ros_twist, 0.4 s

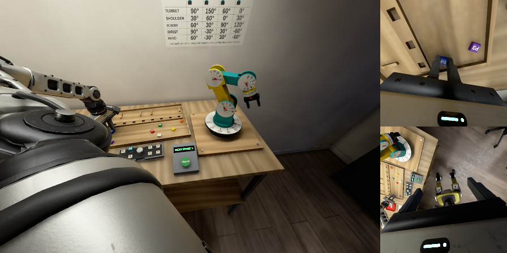R 402 -41 536, 0 0 -100, 0 -100 0, 110. L 138 666 23, 0 0 -100, -89 -46 0, 17. Base. Head 45 43. Camera 99 59 480, 52 52 -68, 71 -71 0

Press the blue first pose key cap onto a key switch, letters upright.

right_twist: {linear: {x: 0.000, y: 0.000, z: 0.000}, angular: {x: 0.00, y: 0.00, z: 0.00}}
right_gripper: {position: 0.110}
left_twist: {linear: {x: 0.000, y: 0.001, z: 0.027}, angular: {x: 0.00, y: 0.00, z: 0.00}}
left_gripper: {position: 0.009}
cmd_vel: {linear: {x: 0.000, y: 0.000}, angular: {z: 0.000}}
head: {pan: 0.00, tilt: 0.00}
